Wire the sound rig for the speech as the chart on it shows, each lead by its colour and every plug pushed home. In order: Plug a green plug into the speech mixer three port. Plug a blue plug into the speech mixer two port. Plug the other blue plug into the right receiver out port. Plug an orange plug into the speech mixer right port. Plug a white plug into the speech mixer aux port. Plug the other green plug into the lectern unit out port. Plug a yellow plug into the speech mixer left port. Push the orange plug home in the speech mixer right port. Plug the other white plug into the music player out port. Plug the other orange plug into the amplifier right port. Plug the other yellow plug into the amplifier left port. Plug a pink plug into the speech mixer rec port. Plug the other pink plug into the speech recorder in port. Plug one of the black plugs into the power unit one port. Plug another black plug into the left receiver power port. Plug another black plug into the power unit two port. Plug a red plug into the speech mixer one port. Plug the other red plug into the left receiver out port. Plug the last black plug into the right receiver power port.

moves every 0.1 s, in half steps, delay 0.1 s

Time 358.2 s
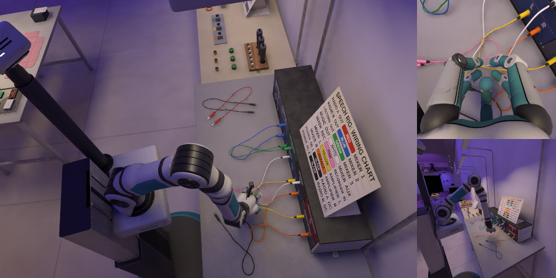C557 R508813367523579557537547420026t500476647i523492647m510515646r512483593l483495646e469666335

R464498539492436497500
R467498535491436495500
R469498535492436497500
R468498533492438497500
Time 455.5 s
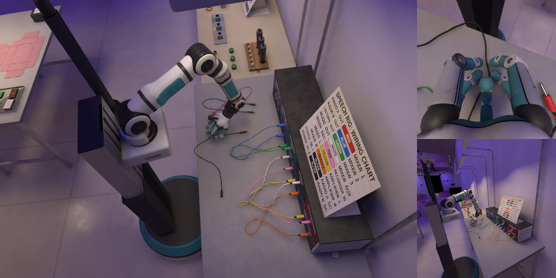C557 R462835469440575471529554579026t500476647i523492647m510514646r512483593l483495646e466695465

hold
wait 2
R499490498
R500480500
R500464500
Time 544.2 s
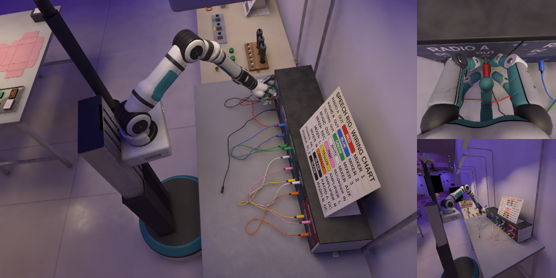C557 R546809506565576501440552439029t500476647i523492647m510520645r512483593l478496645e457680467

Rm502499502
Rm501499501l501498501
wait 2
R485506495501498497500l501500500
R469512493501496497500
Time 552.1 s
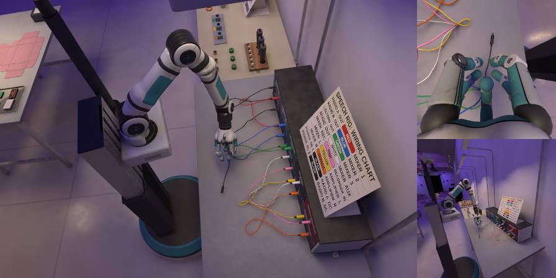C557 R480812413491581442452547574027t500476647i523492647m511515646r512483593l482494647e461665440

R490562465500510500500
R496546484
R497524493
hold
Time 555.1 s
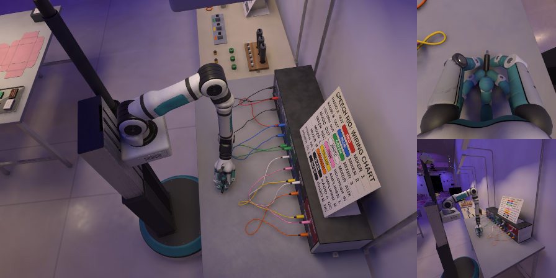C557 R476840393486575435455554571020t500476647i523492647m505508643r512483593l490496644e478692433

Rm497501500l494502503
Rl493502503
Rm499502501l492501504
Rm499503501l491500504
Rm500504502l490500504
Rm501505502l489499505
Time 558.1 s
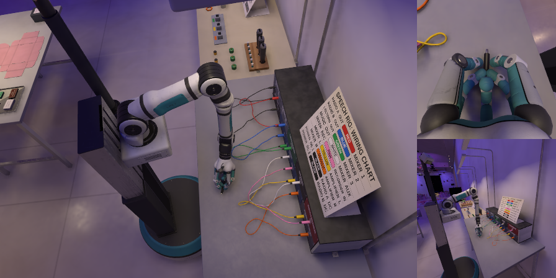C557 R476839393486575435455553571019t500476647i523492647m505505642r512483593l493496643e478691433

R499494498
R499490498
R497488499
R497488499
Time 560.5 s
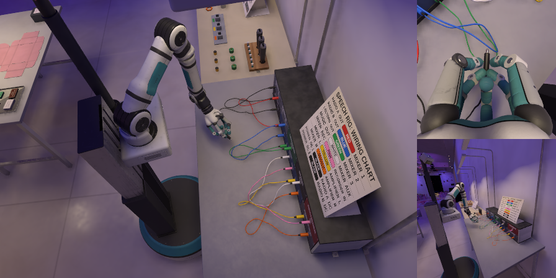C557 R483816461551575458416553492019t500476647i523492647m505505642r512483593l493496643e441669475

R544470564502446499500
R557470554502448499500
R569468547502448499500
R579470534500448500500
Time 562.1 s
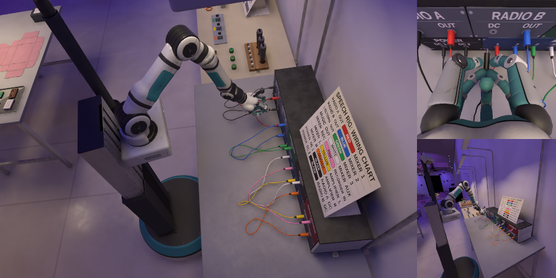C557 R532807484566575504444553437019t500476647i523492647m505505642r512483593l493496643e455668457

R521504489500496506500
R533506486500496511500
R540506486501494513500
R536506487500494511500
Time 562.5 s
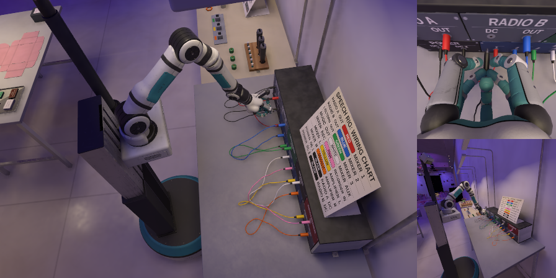C557 R539809482560579507442549435019t500476647i523492647m505505642r512483593l493496643e459670453

R528504488499496509500
R517502493500498506500
R507500495
R506500498
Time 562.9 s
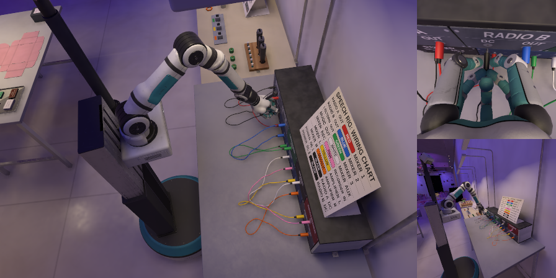C557 R543810480556582508441546434019t500476647i523492647m505505642r512483593l493496643e461671451

R508500499500498500500
R507498497
R507496497
R506496498
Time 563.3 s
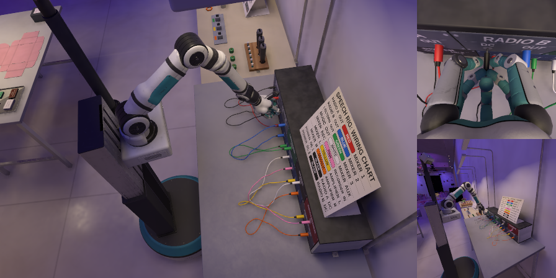C557 R545810480556582508442546433019t500476647i523492647m504505642r512483593l493496643e462672451

R506498498
hold
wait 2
R503496497
R506496498
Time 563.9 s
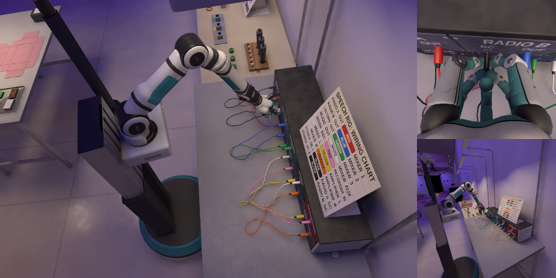C557 R546810480556582508442546433019t500476647i523492647m504506642r512483593l493497643e462672451

R508496499
R510496498
hold
hold
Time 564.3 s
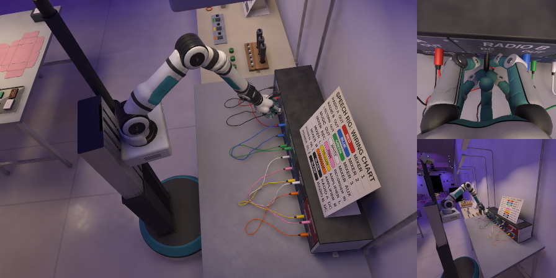C557 R547810481556583508442546433020t500476647i523492647m503507642r512483593l491498643e463673451

hold
Rm504505500l494498500
hold
hold
Rm504505500l494498500
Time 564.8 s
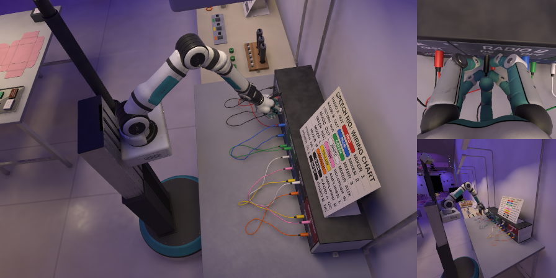C557 R548810480556582508442546433023t500476647i523492647m506511642r512483593l487496643e463673451

Rm506507503l492497502
Rm506507504l493497503
Rm505505504
hold
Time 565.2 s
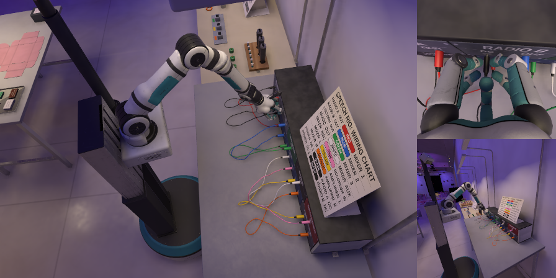C557 R548810481556582508442546433029t500476647i523492647m512518645r512483593l479493645e463673451

Rm501500501
Rl500500501
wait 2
R490502496500504494500
R481506497499508487500
R476506499500508485500
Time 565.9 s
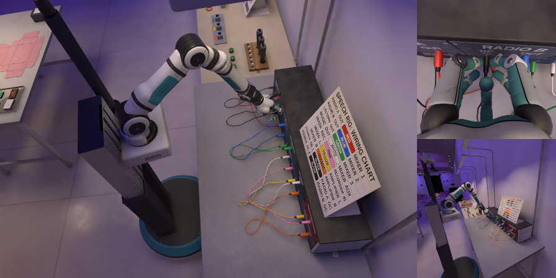C557 R547810480559581506442548434029t500475647i523492647m513518646r512483593l479493647e462673452

R478504500502506484500
R486502497502504488500
hold
hold
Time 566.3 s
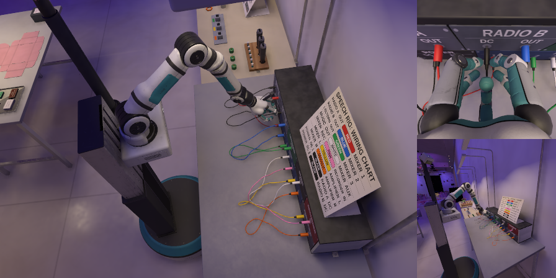C557 R543811480566575504444554437029t500475647i523492647m513518646r512483593l479493647e461674455

hold
R499498498m497495500l506502500
Rm495493498l510503497
Rm495492497l510503496
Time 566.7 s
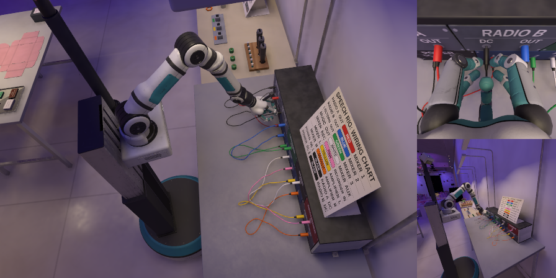C557 R543811480566575504444554437028t500475647i523492647m512516646r512483593l481494647e461674455

Rm494492496l511504495
Rm494492496l510503495
Rm494493496l509503496
Rm495493496l509503495
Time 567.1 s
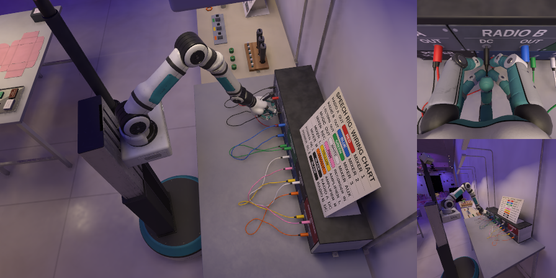C557 R543811481566575504444554437020t500476647i523492647m505507643r512483593l493498642e461674455

Rm494492495l509503495
Rl510503494
Rm494492495
Rm493492494l510504494
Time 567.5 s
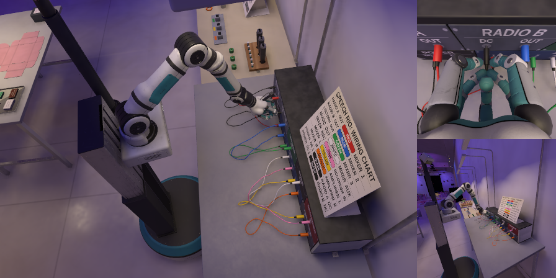C557 R543811480566575504444554437019t500476647i523492647m505505642r512483593l495497642e461674455

Rl510504493
R501498497m493492493
R506498500l510505493
R513500499
R517500499m492492493l510505492
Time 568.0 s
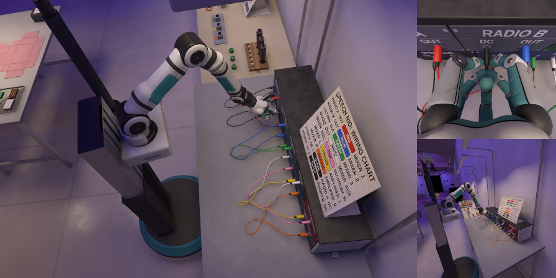C557 R544812481566575504444553437019t500476647i523492647m504505642r512483593l495499642e462675455

R520498500m492491492l511504492
R523496499m493489491
R525496498m495488491l513501491
R528494499m495487491l514501491
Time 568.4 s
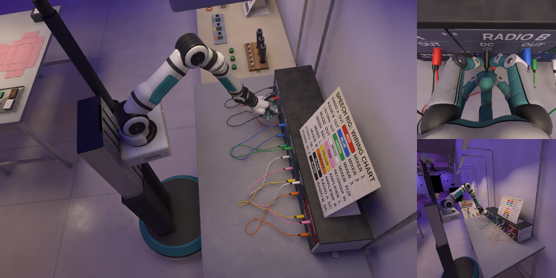C557 R545812481566575504444553437021t500476647i523492647m501509642r512483593l492503642e463676455

R528494499
R528494499
R523496499
R510496498
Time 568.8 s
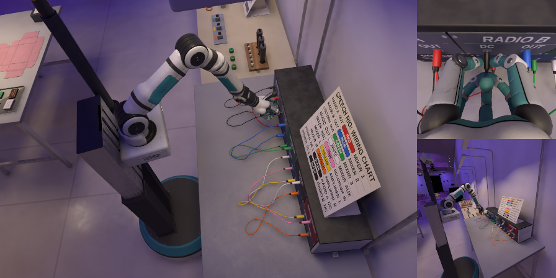C557 R546812481565576504443553437022t500476647i523492647m499511642r512483593l491505642e463676454

R499496498
R499498498
Rm494488492l513502492
Rl512504492
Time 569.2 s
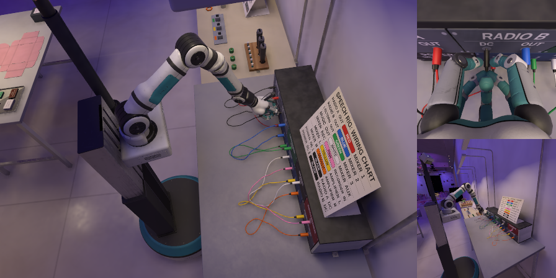C557 R545812481566575504444553437020t500476647i523492647m502507642r512483593l493501642e462675455

hold
Rm503504500l496498500
Rm504505500l494498500
Rl495497500
Rm505504500l495496500
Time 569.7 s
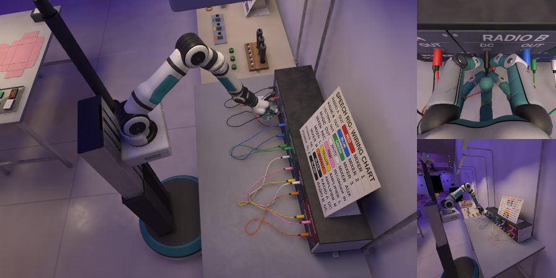C557 R546812481566575504444554437023t500476647i523492647m505512642r512483593l489500641e462675455

Rm505506502l492496503
Rm505504503l493496504
Rm503500503l497498503
Rm501498502l500499502
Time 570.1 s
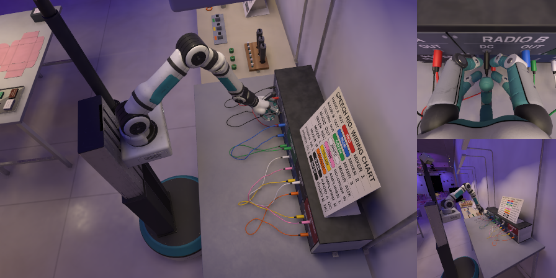C557 R546812481566575504444554437027t500476647i523492647m510516644r512483593l482495645e462675455

Rm500498502l501499502
hold
Rm501500501
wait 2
R492496497
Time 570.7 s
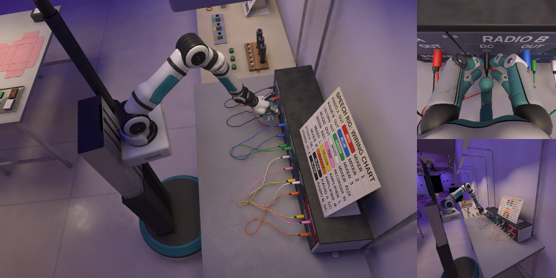C557 R546812481566575504444554437027t500476647i523492647m511515646r512483593l482494647e462675455

R486492497
R488492498
hold
hold
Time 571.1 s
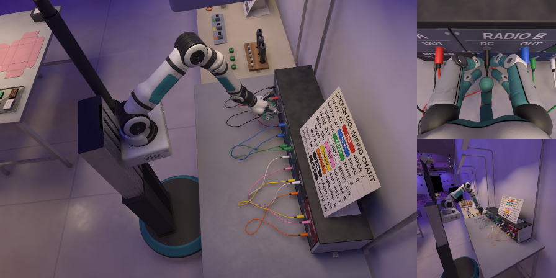C557 R544811481566575504444554437027t500476647i523492647m511515646r512483593l483494647e461674455

R498500496
hold
Rm496495500l506502500
Rm493491495l511504495
Rm493491495l512504494
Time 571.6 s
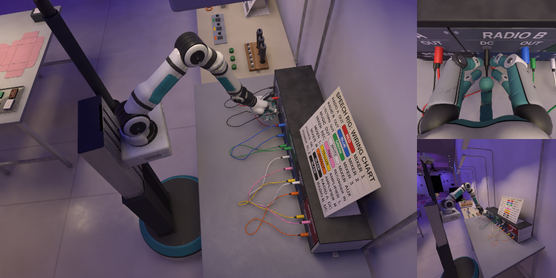C557 R544811481566575504444554437026t500476647i523492647m511514647r512483593l483495647e461674455

Rm492490493l512504493
Rm494491494l511503493
Rm494492494l510503494
Rm494492494
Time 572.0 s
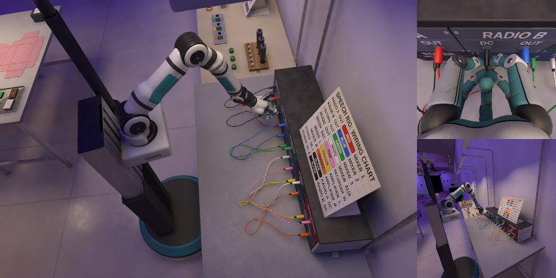C557 R544811481566575504444554437019t500476647i523492647m504505642r512483593l495498642e461674455

Rm493492494l510504494
Rl510504493
hold
Rm493492493
Rm492492493
hold
Rm504508504l491498504
Rm504508503l491498503
Rl491498503
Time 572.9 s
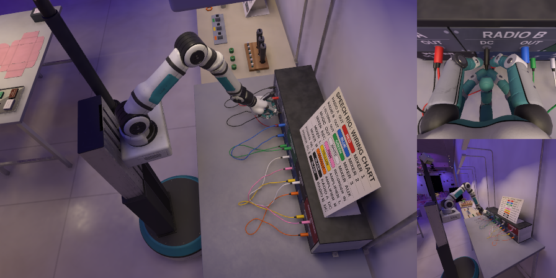C557 R544811481566575504444554437021t500476647i523492647m506508644r512483593l491496644e461674455

Rm505507503l492498503
Rm503504502
hold
hold
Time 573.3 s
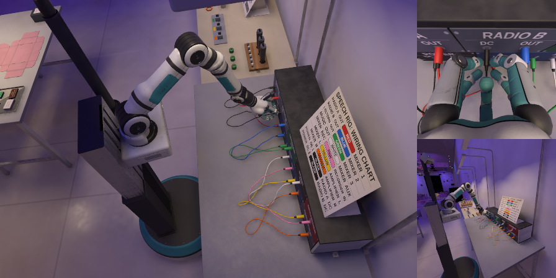C557 R544811481566575504444554437026t500476647i523492647m510514647r512483593l484495647e461674455

Rl499500500
hold
hold
R497502497
R497506497
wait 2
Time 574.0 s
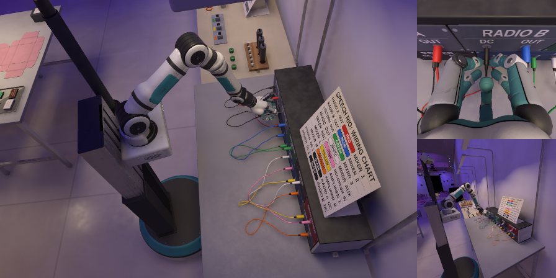C557 R544812481566575504444554437026t500476647i523492647m510514647r512483593l483494647e462675455

hold
Rm493491495l510503496
Rm493490494l511504494
Rm493490494l511504494
Rm494491494l510503494
Rm494492494l509503495
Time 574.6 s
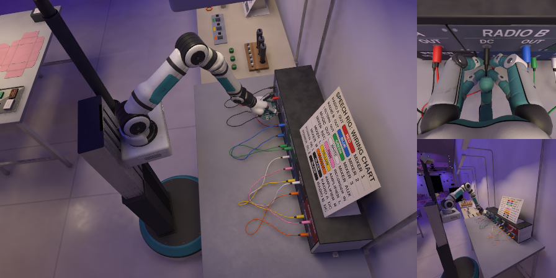C557 R544812481566575504444554437020t500476647i523492647m505507643r512483593l491497643e462675455

Rm494492494
Rm493492494l509504495
Rl509504495
hold
Rm493492493l510505494
hold
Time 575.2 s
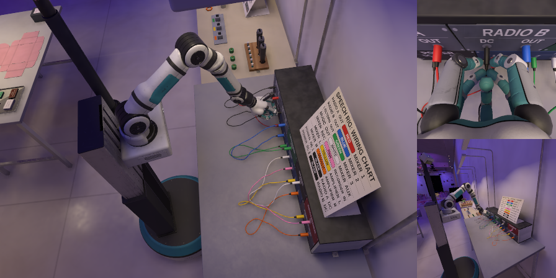C557 R544812481566575504444554437019t500476647i523492647m505505643r512483593l493496643e462675455

hold
R506496498l510505493
R514494496
R518494497m492491492
R522496500m492491492l512504492
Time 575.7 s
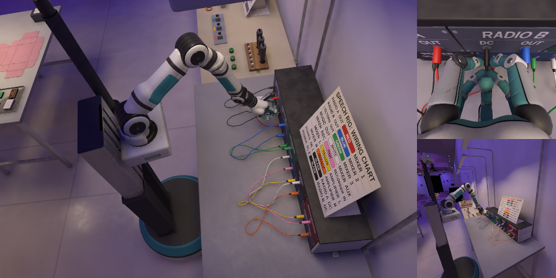C557 R545812481566575504444553437019t500476647i523492647m503507643r512483593l492499643e462675455

R524496501m493490492l512502492
R524496501m494489492
R523496499
R526496500
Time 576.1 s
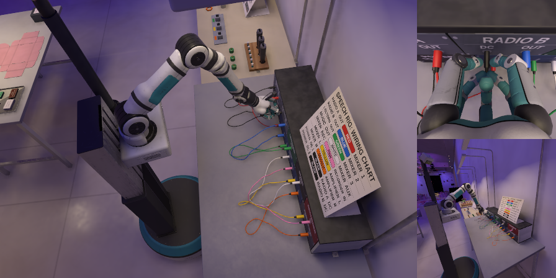C557 R546812481566575504443553437020t500476647i523492647m502509642r512483593l491501643e463676454

Rm495488492
R522496500
R507498497
R494498496
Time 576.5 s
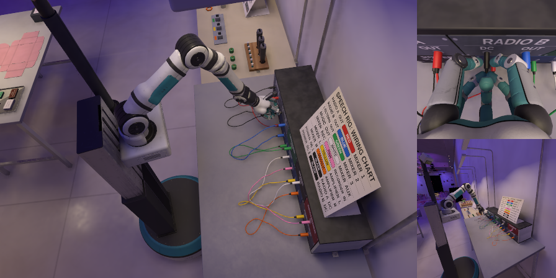C557 R546811481566575504444553437020t500476647i523492647m502509642r512483593l491501642e463675454

R495500498
hold
hold
R503496497
Rm503505500l494498500
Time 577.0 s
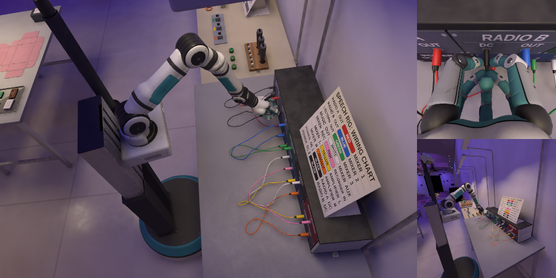C557 R545812481566575504444553437019t500476647i523492647m504506642r512483593l493498642e462675455

hold
hold
Rm505506502l492497503
Rm505506504l494498504
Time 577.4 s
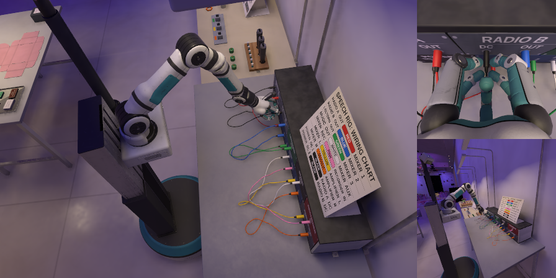C557 R546812481566575504444554437023t500476647i523492647m507511642r512483593l487496642e462675455

Rm504504504
Rm501501503
Rm500500502l500500501
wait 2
R490484496
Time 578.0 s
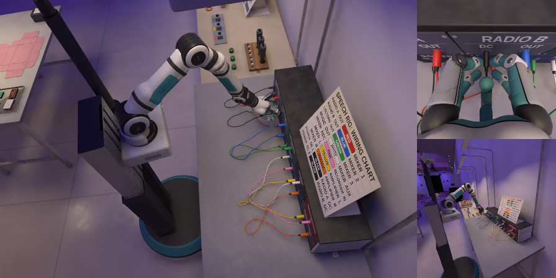C557 R546812481566575504444554437027t500476647i523492647m511515647r512483593l482495646e462675455

R477470492
R456454477
R437446459
R426446448
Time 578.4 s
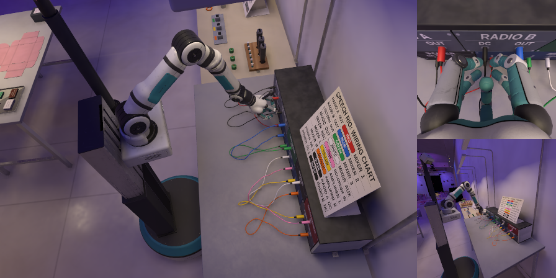C557 R539804478567575505444554437027t500476647i523492647m511515647r512483593l483495646e456665451

R425450445
R422454444
R425458445
R440466456
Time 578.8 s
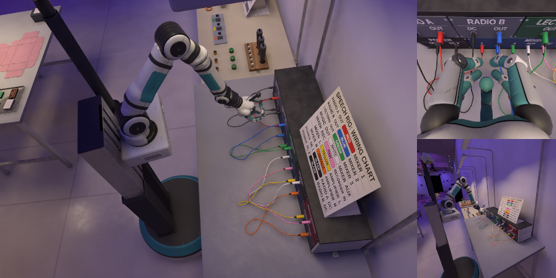C557 R522794466567574505444554437027t500476647i523492647m511515647r512483593l483495646e445652444

R459474469
R480486484
R493496494
hold
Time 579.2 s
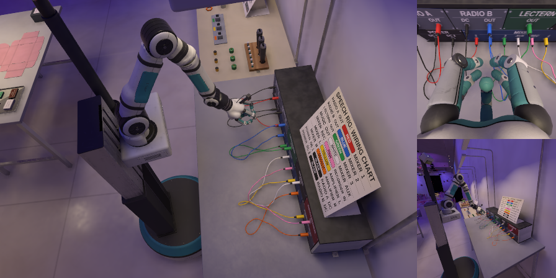C557 R515789461567575505444554437027t500476647i523492647m511515647r512483593l483495646e441648441

hold
Rt500489499i506498499m504505499r499501507l494498499
Rt500486501i507498500m504505500r498503511l494498500
Rt500478504i513496504m508511505r497504511l487495505
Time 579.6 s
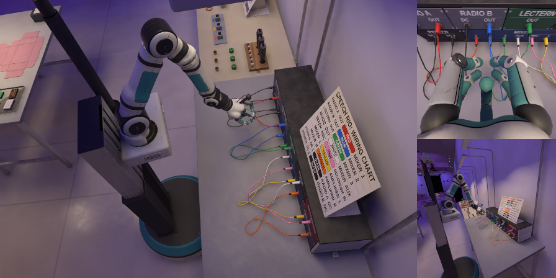C557 R515789461566575504444554437031t500471647i525492646m512516646r512483596l481494646e440648441

Rt500478503i513496503m508511504r497504511l487495504
Rt500477502i514496503m508512504r497505511l487495504
Rt500477500i514496502m509512503r496505511l486496503
Rt500481499i514496501m509512502r496506510l486496502
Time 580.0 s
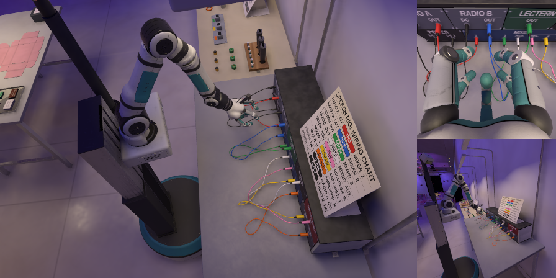C557 R515789461566575504444554437055t500444650i539487650m521529651r509488609l467489650e440648441

Rt500486499i514495501m509512502r496506510l486496502
Rt500489499i514495500m509512501r495507510l486495501
Rt500492500i514495500m509512501r495507510l486495501
Rt500493500i514496499m509512500r495507510l486495500
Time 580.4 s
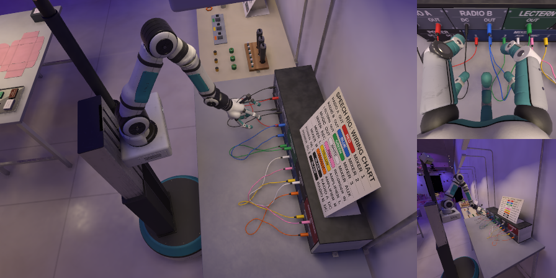C557 R515789461566575504444554437072t500427649i554482651m530541653r505494620l452485652e441648441

Rt500493499i514496498m509512499r494508509l486495499
Rt500493499i514496497m509512498r494508509l486496498
Rt500492498i511496498m509512497r494509508l486496497
Rt500493499i508497499m509512497r493509508l486496497
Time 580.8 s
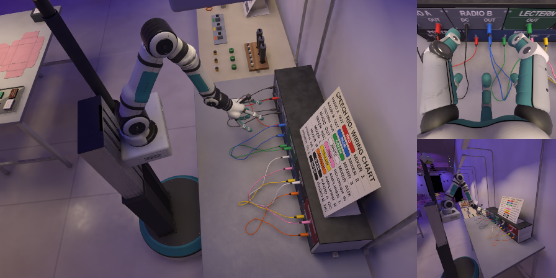C557 R515789461566575504444554437089t500417648i572477649m541557652r497504632l434478652e441648441

Rt500494498i505498499m508512496r493509507l486495496
Rt500494498i505498499m507511496r493510507l489496497
Rt500495498i505498499m505507496r493510506l491497497
Rt500496499r492510506
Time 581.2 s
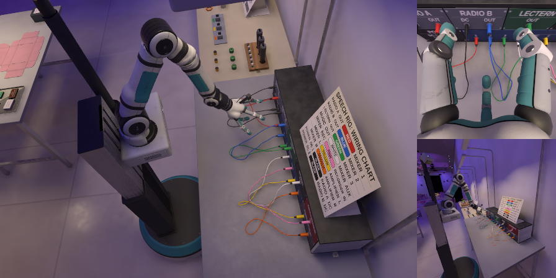C557 R515789461566575504444554437114t500409646i579474648m551570648r490514641l419474648e441648441

Ri504499499r492511505l496499499
Rt500500501i504499499r492511504
Rt500502500r492511504
Rt500502501r492511503
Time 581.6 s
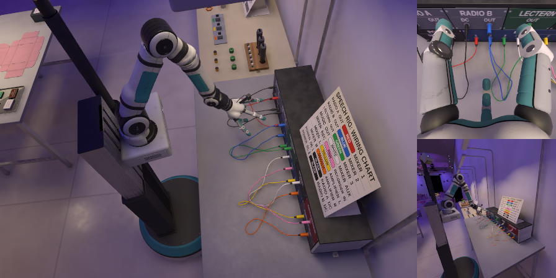C557 R515789461566575504444554437128t500406646i584473647m553572646r481527647l414472647e441648441

Rt500502500r492512502
Rt500503500r492512502
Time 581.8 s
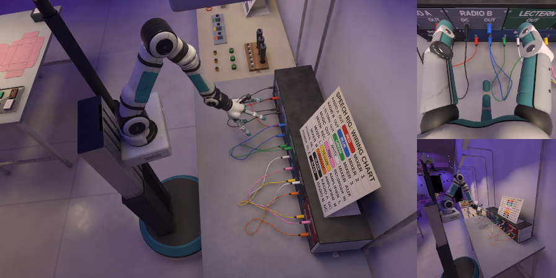C557 R515789461566575504444554437131t500407646i585472647m553572646r477531648l414472647e441648441

Rt500502500r491512501
Rr491512500
Rr491512500
Rr491512499
Rr491512498
Rr492510498
Rr494508499
hold
Rr497504500
Rr497504500
Rr497504499
Rr497504499
Rr497504499
hold
Rr498503499
Rr498503499
done
